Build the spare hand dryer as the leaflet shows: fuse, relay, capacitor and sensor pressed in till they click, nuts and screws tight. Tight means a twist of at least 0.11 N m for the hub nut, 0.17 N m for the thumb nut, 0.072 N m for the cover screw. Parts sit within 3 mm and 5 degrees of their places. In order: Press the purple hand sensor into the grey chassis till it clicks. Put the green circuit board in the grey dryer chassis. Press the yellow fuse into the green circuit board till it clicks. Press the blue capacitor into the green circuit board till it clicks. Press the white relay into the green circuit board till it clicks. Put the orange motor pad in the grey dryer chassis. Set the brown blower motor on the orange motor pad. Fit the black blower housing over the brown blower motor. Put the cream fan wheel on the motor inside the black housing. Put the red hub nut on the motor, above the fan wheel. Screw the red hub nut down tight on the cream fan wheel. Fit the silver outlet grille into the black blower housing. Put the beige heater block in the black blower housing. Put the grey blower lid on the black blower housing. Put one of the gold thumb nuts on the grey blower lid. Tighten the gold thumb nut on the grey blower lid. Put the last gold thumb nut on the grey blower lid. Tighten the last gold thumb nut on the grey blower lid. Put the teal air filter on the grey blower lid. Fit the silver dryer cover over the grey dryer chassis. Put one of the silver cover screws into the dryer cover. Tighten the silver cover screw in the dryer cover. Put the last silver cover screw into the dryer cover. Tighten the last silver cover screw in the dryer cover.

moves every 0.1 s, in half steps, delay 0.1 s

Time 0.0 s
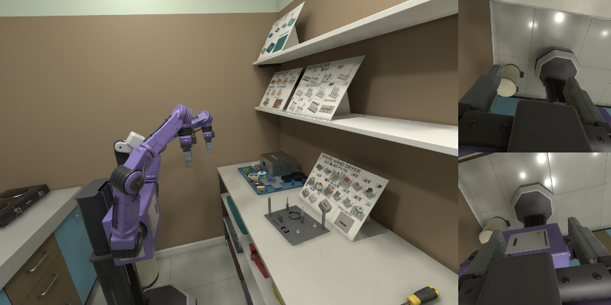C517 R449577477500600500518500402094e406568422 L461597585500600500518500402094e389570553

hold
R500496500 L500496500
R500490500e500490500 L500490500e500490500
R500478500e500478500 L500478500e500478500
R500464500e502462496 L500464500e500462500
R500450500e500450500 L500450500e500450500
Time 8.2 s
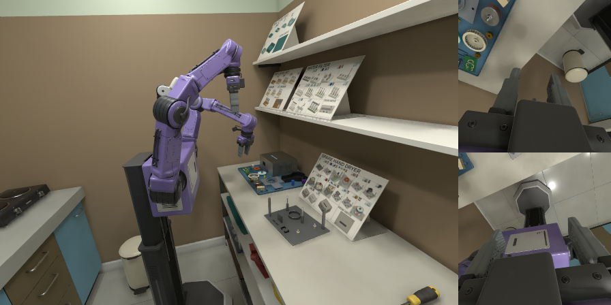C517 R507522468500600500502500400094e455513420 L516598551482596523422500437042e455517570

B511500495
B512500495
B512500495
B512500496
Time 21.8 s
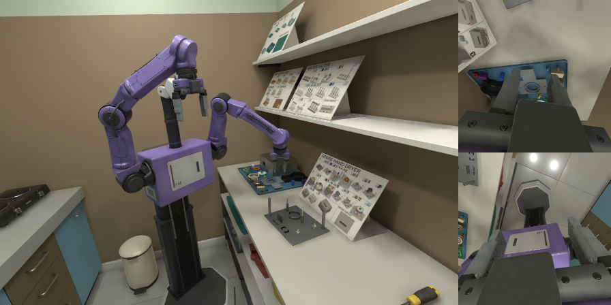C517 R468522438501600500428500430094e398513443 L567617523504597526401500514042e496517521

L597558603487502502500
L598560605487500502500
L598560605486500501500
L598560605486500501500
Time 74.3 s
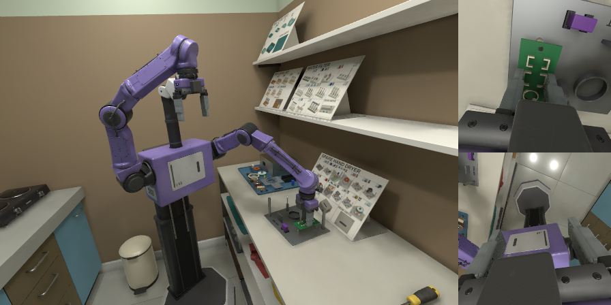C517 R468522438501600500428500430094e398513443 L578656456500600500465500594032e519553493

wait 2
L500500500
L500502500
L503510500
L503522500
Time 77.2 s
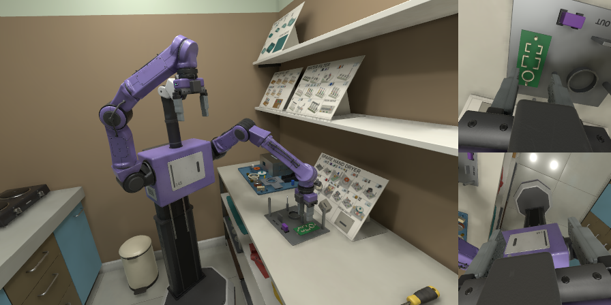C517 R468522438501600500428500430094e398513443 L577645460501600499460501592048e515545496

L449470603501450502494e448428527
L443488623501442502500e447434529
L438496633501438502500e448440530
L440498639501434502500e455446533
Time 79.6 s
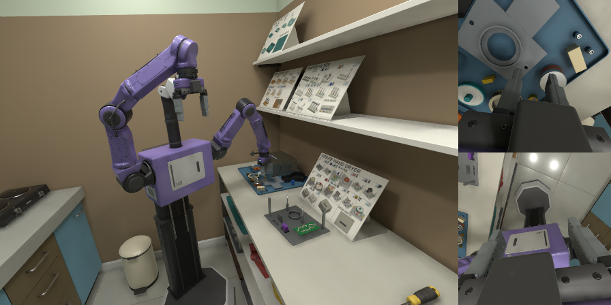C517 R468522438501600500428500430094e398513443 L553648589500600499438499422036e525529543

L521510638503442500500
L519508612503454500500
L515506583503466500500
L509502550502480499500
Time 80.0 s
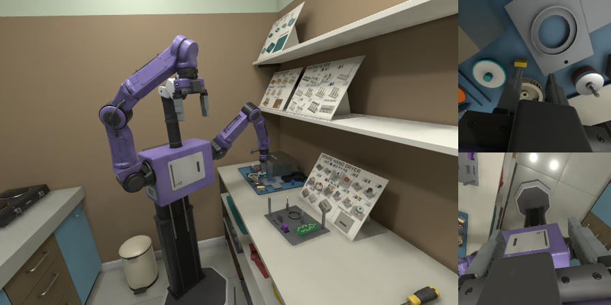C517 R468522438501600500428500430094e398513443 L556649608499600499461499408036e531536553

hold
L501500509502496499500
hold
hold
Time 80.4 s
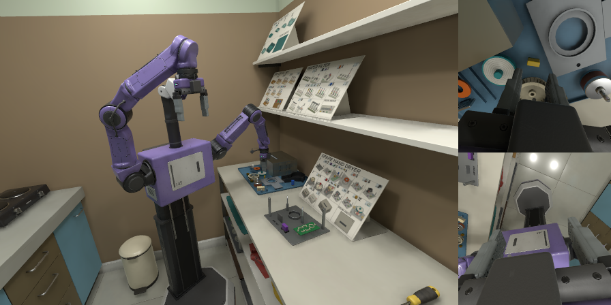C517 R468522438501600500428500430094e398513443 L556649611500600500465500406036e532537555

hold
L498522501
L498544501500498500500e516524515
L497564502e522536524
L498572504500496500500
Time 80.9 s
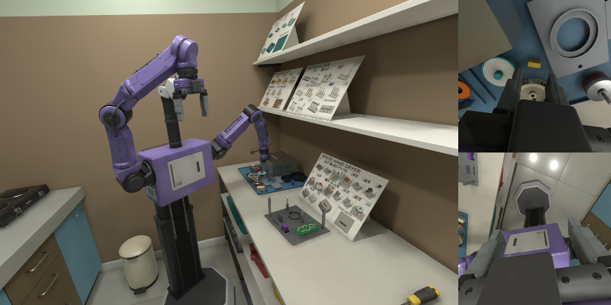C517 R468522438501600500428500430094e398513443 L556653611500600500466500406036e534540557

L500566503
L500554503
L500534500
hold
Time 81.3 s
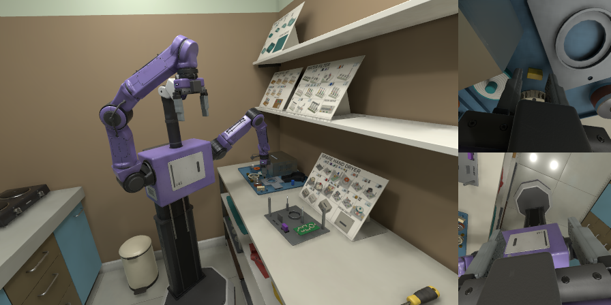C517 R468522438500600500428500430094e398513443 L556663612500600500467500406036e536545561

hold
L499502498502500499464
hold
L500500500
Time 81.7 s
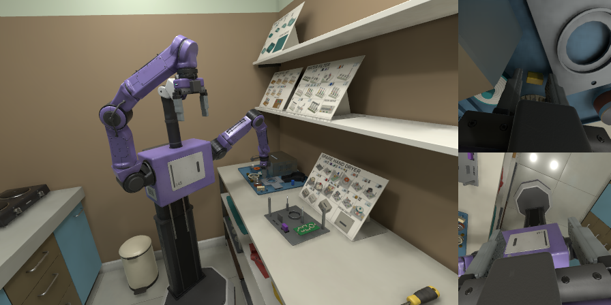C517 R468522438501600500428500430094e398513443 L556664611500600500467500406022e536545561

L500500500500500500500
hold
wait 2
L500484500
L500472500
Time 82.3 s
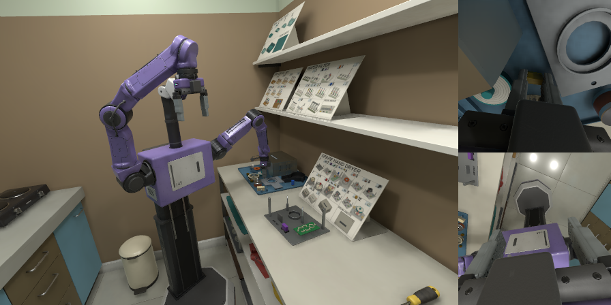C517 R468522438501600500428500430094e398513443 L556664611500600500467500406022e536545561

L500462500
L500464500
hold
hold
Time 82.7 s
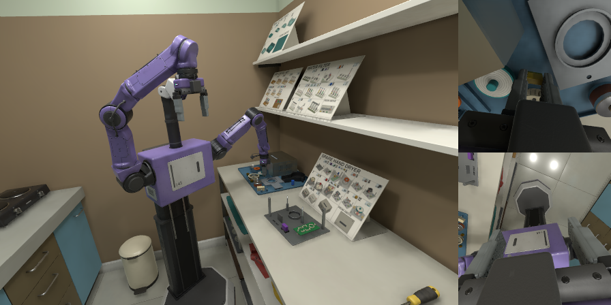C517 R468522438501600500428500430094e398513443 L556659611500600500467500406022e535542559

L500496500
hold
hold
hold
L501490474500498500500
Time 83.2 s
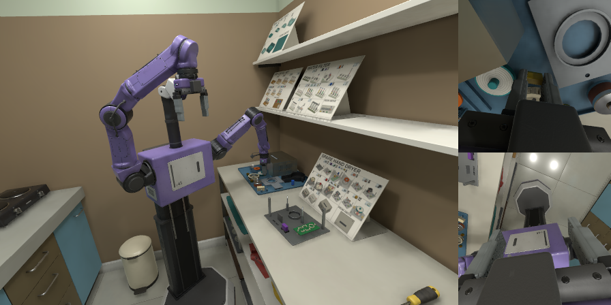C517 R468522438500600500428500430094e398513443 L556658611500600500467500406022e535542558

L504480448500494500500
L509472410500488500500
L512468380500484500500
L513470360500482500500e476464392
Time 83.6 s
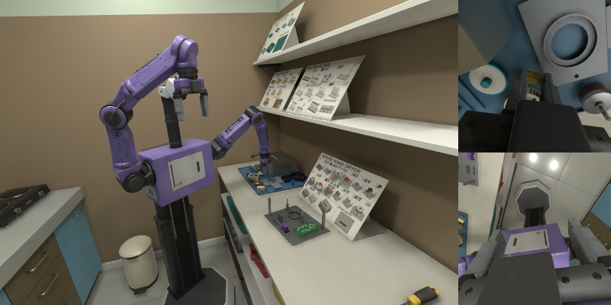C517 R468522438500600500428500430094e398513443 L557656603500600501470501404022e533537550

L513470350498482501500e470470383
L514472349498482501500
L514472349498482501500
L513474347498482501500
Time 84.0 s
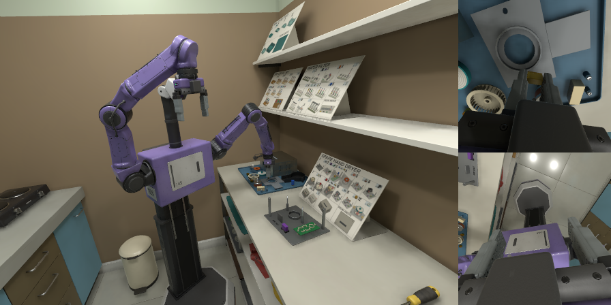C517 R468522438500600500428500430094e398513443 L559651581500600501480501402022e527533532

L513472347498480501500
L513472347498480501500e438492394
L513472347498480501500e435498399
L515472346498482501500e432504406
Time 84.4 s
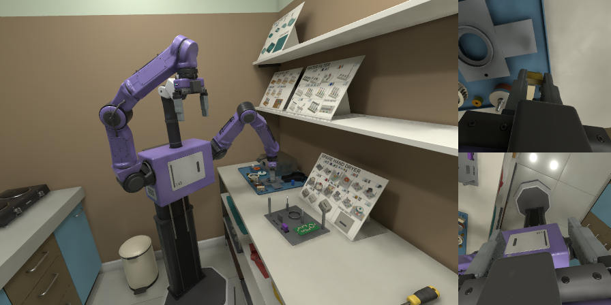C517 R468522438501600500428500430094e398513443 L562647558500600501490501400022e518531515

L515474346497482500500e429506415
L515472346497482500500
L513472347497480500500e436504442
L515472346498480501500e448494469
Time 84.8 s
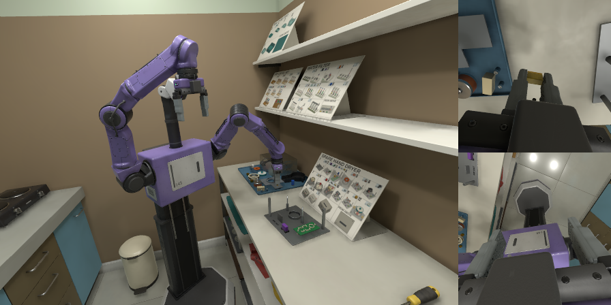C517 R468522438500600500428500430094e398513443 L564642532500600501501501400022e507532503

L515474346498480501500e461486491
L516478345498480501500e476484505
L516484345499482498500e490488510
L518496347499482498500e503502500
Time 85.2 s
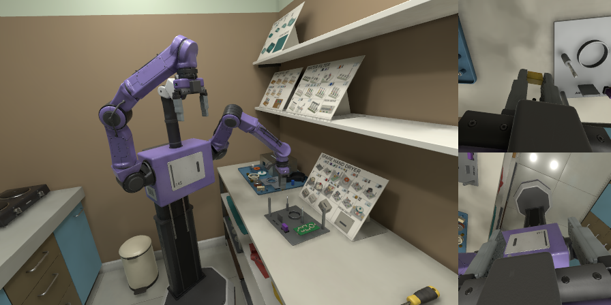C517 R468522438501600500428500430094e398513443 L566639511499600501511501401022e502531501

L518510347499482498500e516514491
L516526348497480500500
L514542352497480500500e530548466
L513552355497482500500e532560459
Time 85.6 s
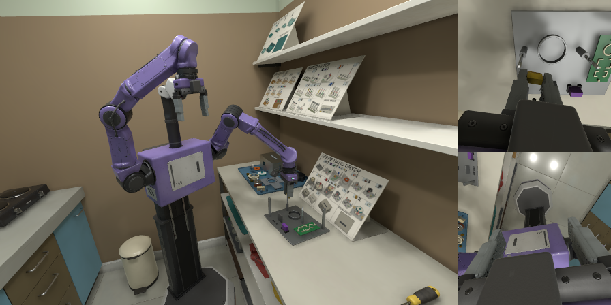C517 R468522438501600500428500430094e398513443 L569641485500600501522501402022e505534498

L515556356497482500500e534568458
L514556362497484500500e537572463
L512552373497484500500e534574465
L509544397499486498500e526564471
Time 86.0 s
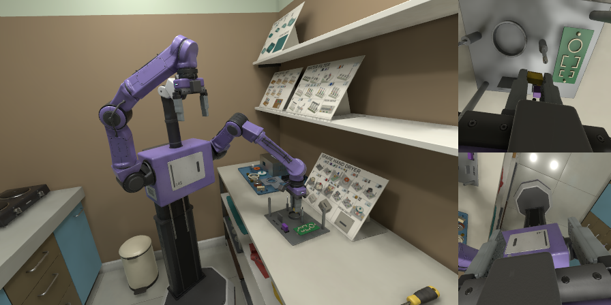C517 R468522438501600500428500430094e398513443 L571650464499600501531501405022e510545492

L508532425499490498500e517552476
L504520455
hold
hold
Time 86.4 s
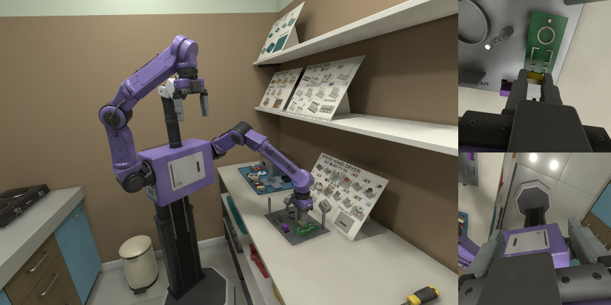C517 R468522438501600500428500430094e398513443 L572654455500600500535501406022e512552489

hold
hold
hold
L500512500
L499524498
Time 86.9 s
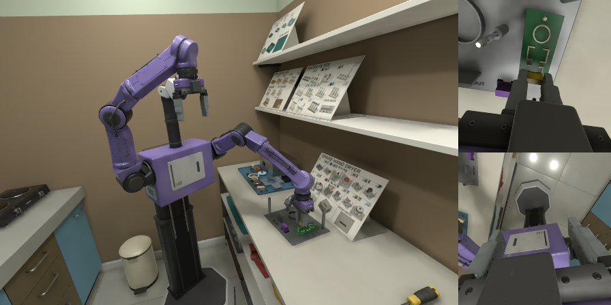C517 R468522438501600500428500430094e398513443 L572654454500600500535500406022e512552489

L497532500498500501500
L497532500
L500528500
L500524500
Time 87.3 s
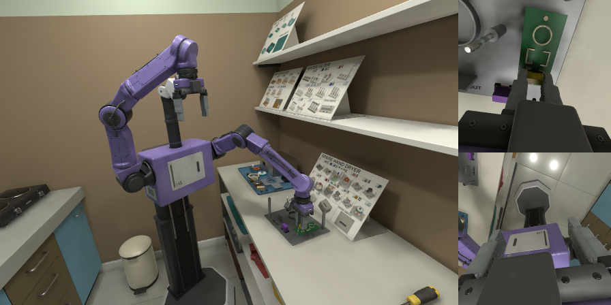C517 R468522438501600500428500430094e398513443 L572659454499600500535500406022e514554488

hold
hold
L500512500
L500512500501500502500
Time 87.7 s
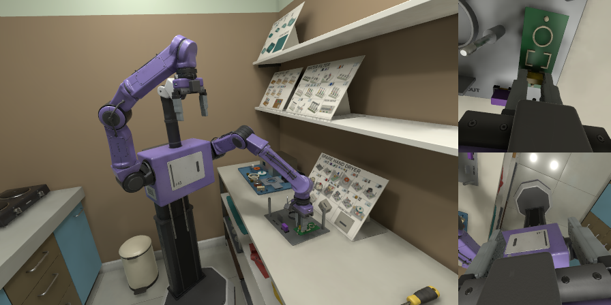C517 R468522438501600500428500430094e398513443 L572660454500600499535499406022e514555488

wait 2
L500508500
L500504500
L500500500
L500496500
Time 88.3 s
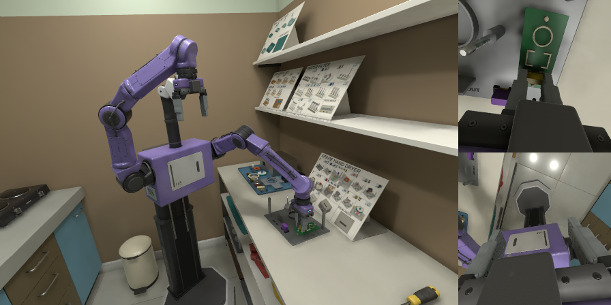C517 R468522438501600500428500430094e398513443 L572660454500600500535500406022e514555488

hold
hold
hold
hold
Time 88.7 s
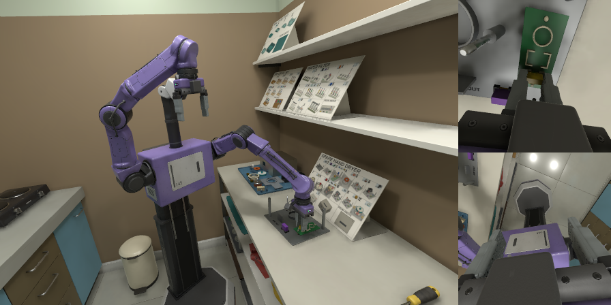C517 R468522438501600500428500430094e398513443 L572659454500600500535500406022e514555488

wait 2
L500500500
L500502500500500500515
L500502500500500500513
hold
L500502500
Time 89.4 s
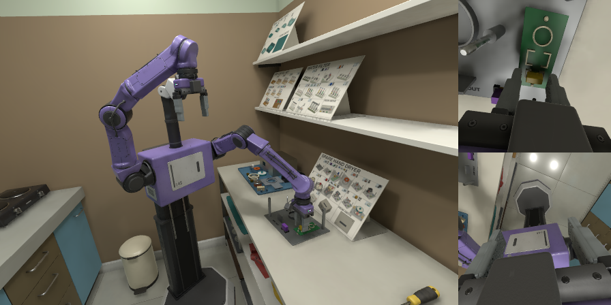C517 R468522438501600500428500430094e398513443 L572659454499600500535500406035e514555488

hold
hold
hold
L500474503
L501446509
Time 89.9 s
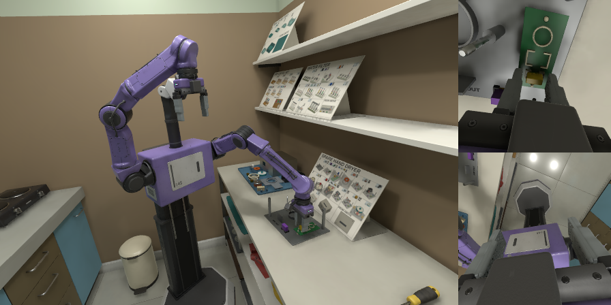C517 R468522438501600500428500430094e398513443 L572659454499600500535500406035e514555488

L507414530
L511400556500502500500
L519412588
L522434612501504502503
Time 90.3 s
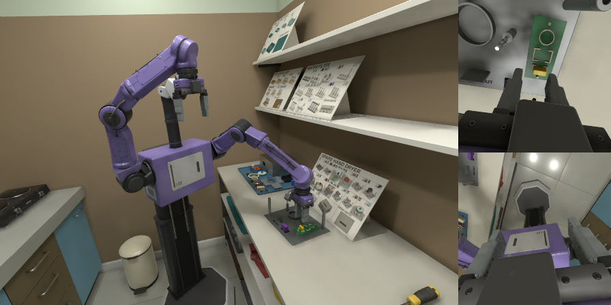C517 R468522438501600500428500430094e398513443 L574646461500600499534499406035e511545493

L528464631501504502500e507448551
L530484641501504502496
L531496645
L530502648500504500500
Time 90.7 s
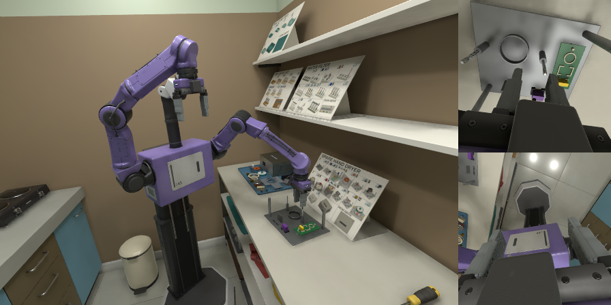C517 R468522438501600500428500430094e398513443 L578641481499600500532500405033e513537502

L529506647500504500500
L529508649502506499500
L530510648
L530510648502504499500
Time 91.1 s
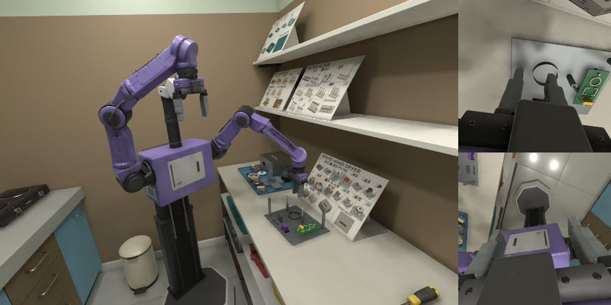C517 R468522438501600500428500430094e398513443 L583642504500600499530499405033e519533512

L530510648500504500503
L530510648
L530508648503504500496
L530510648503504500500
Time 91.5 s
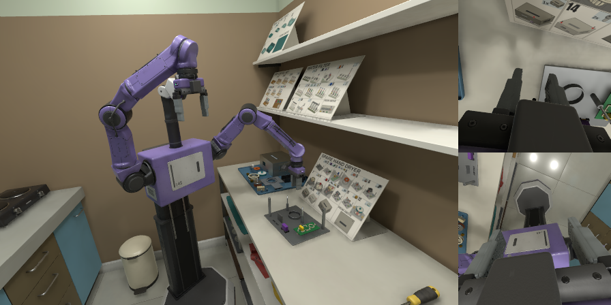C517 R468522438501600500428500430094e398513443 L588644526500600499528499404032e525533524

L530508648502504499500e534514571
L530508648502504499500
L530508648502504499500
L530510648502504499500
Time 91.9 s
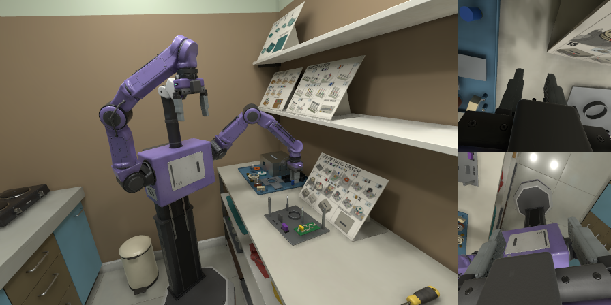C517 R468522438501600500428500430094e398513443 L593645549500600500526500403032e530535536

L530510641500504500500
L528510631500504500500
L522506605
L515504578502502499500
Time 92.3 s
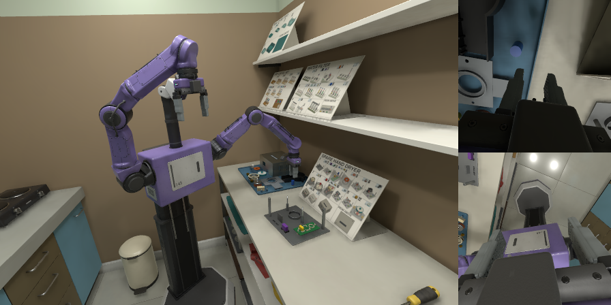C517 R468522438501600500428500430094e398513443 L597647570499600499524499403032e535540548

L508502546
hold
hold
hold
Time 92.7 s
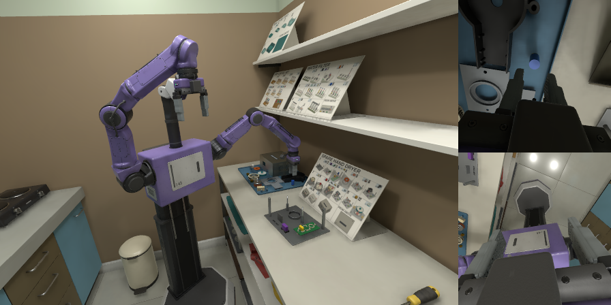C517 R468522438501600500428500430094e398513443 L598647575500600500523500403032e536541551

L501500502
hold
L500504500
L500522500
L499544498
L500562500
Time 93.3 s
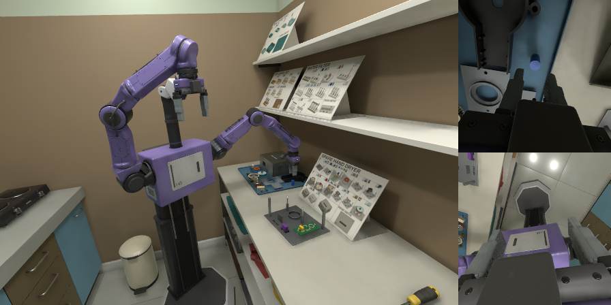C517 R468522438501600500428500430094e398513443 L598648576500600500523500403032e537543551

L502570499
L500564500
L499554498
L499534498
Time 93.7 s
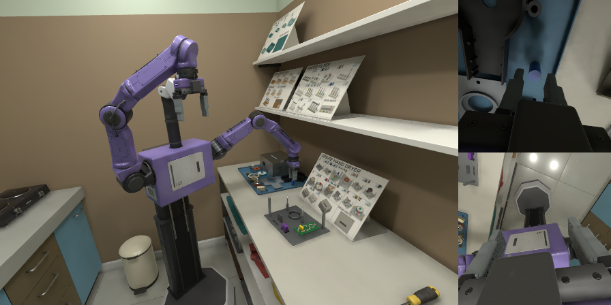C517 R468522438501600500428500430094e398513443 L598659575500600500523500403032e540548552

L499518498
hold
L500502500500500500468
hold
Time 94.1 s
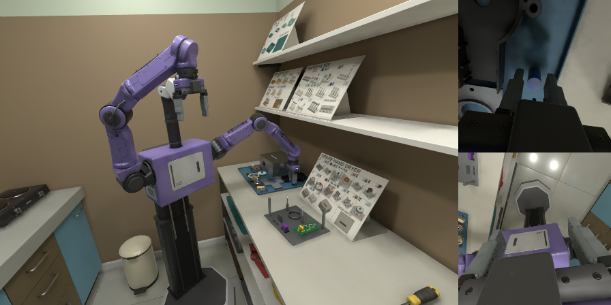C517 R468522438501600500428500430094e398513443 L598662575500600500523500403023e541550553

L500500500
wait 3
L500484500
L500472500
L500462500
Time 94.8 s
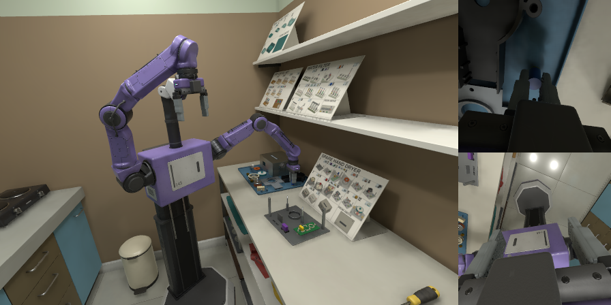C517 R468522438500600500428500430094e398513443 L598661575500600500523500403018e540549553

L498466501
L499476498
hold
L500494500
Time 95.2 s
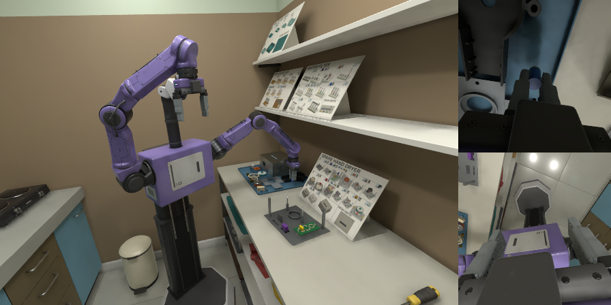C517 R468522438501600500428500430094e398513443 L598656575500600500523500403018e539546552

hold
hold
hold
L498482480
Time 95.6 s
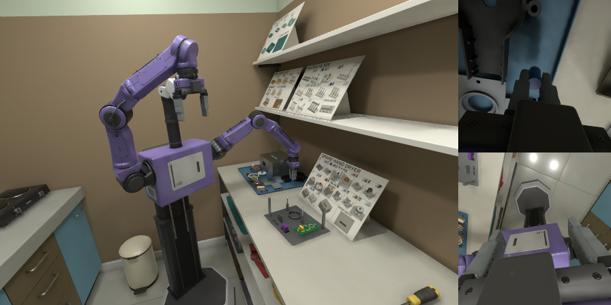C517 R468522438501600500428500430094e398513443 L598656575500600500523500403018e539546552

L494468455500502500500
L492458417500504500500
L487462386
L483470364500504500500
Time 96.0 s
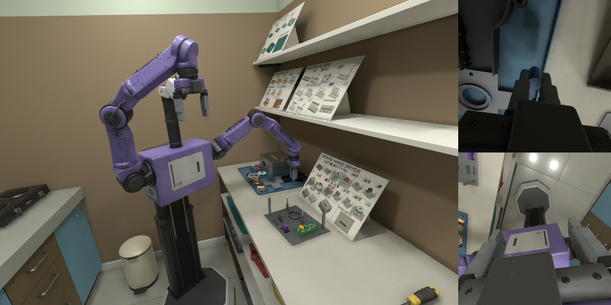C517 R468522438500600500428500430094e398513443 L597651566500600500522500402018e536541546

L482478352500504503500
L483482350500506503500
L482486348500506503500
L482486348498506501500
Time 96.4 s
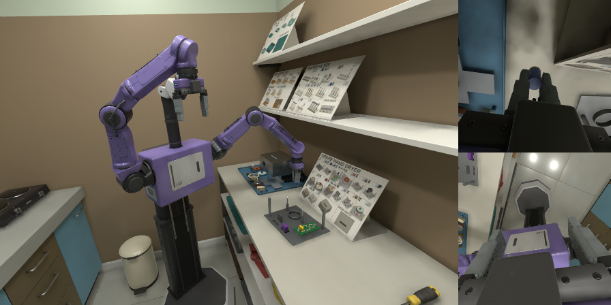C517 R468522438500600500428500430094e398513443 L595647540499600500519501402018e532538534

L480486346498506501500
L482486348498506501500
L482486348498506501500e471504419
L482486348e471508422
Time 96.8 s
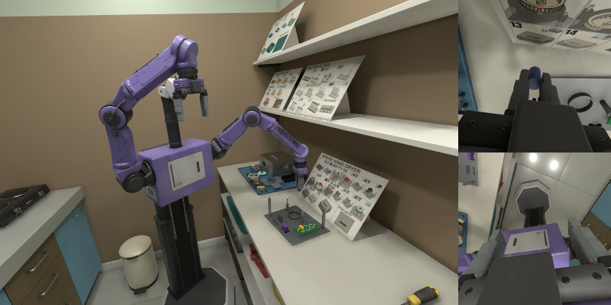C517 R468522438501600500428500430094e398513443 L592645520499600500517500401018e528537522

L482486348500506500500
L480486346
L482486345498506501500
L482486348498506501500
